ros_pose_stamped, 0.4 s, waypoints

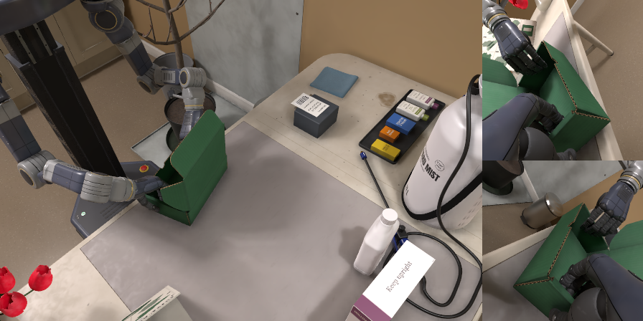R 540 -44 799, 32 10 -94, -30 95 0, 19, tips 15 30 125, 21 65 125, 4 63 125, -13 64 122, -27 67 109. L 471 184 801, 32 10 -94, -30 95 0, 20, tips 15 -29 124, 21 -64 125, 4 -63 125, -13 -65 121, -28 -66 109. Base. Camera 1181 -284 1719, -47 44 -76, 73 68 -6
right_pose: {position: {x: 0.5404, y: -0.0441, z: 0.7989}, orientation: {x: -0.150, y: 0.974, z: 0.027, w: 0.170}}
right_gripper: {position: 0.0189}
right_thumb: {thumb_x: 0.0151, thumb_y: 0.0300, thumb_z: 0.1247}
right_index: {index_x: 0.0209, index_y: 0.0646, index_z: 0.1251}
right_middle: {middle_x: 0.0038, middle_y: 0.0631, middle_z: 0.1255}
right_ring: {ring_x: -0.0125, ring_y: 0.0644, ring_z: 0.1216}
right_little: {little_x: -0.0274, little_y: 0.0665, little_z: 0.1091}
left_pose: {position: {x: 0.4707, y: 0.1844, z: 0.8007}, orientation: {x: -0.152, y: 0.973, z: 0.025, w: 0.171}}
left_gripper: {position: 0.0196}
left_thumb: {thumb_x: 0.0148, thumb_y: -0.0290, thumb_z: 0.1243}
left_index: {index_x: 0.0210, index_y: -0.0645, index_z: 0.1253}
left_middle: {middle_x: 0.0036, middle_y: -0.0626, middle_z: 0.1253}
left_ring: {ring_x: -0.0129, ring_y: -0.0647, ring_z: 0.1213}
left_little: {little_x: -0.0279, little_y: -0.0660, little_z: 0.1090}
base: {forward: 0.0000, left: 0.0000, turn_left: 0.000}

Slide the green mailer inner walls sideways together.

right_pose: {position: {x: 0.5403, y: -0.0440, z: 0.7988}, orientation: {x: -0.150, y: 0.974, z: 0.027, w: 0.170}}
right_gripper: {position: 0.0042}
right_thumb: {thumb_x: 0.0151, thumb_y: 0.0384, thumb_z: 0.1248}
right_index: {index_x: 0.0209, index_y: 0.0563, index_z: 0.1257}
right_middle: {middle_x: 0.0038, middle_y: 0.0549, middle_z: 0.1255}
right_ring: {ring_x: -0.0125, ring_y: 0.0562, ring_z: 0.1216}
right_little: {little_x: -0.0274, little_y: 0.0583, little_z: 0.1090}
left_pose: {position: {x: 0.4707, y: 0.1846, z: 0.8006}, orientation: {x: -0.152, y: 0.973, z: 0.025, w: 0.171}}
left_gripper: {position: 0.0064}
left_thumb: {thumb_x: 0.0149, thumb_y: -0.0355, thumb_z: 0.1243}
left_index: {index_x: 0.0210, index_y: -0.0569, index_z: 0.1253}
left_middle: {middle_x: 0.0036, middle_y: -0.0541, middle_z: 0.1254}
left_ring: {ring_x: -0.0129, ring_y: -0.0568, ring_z: 0.1214}
left_little: {little_x: -0.0280, little_y: -0.0578, little_z: 0.1089}
base: {forward: 0.0000, left: -0.0001, turn_left: -0.001}
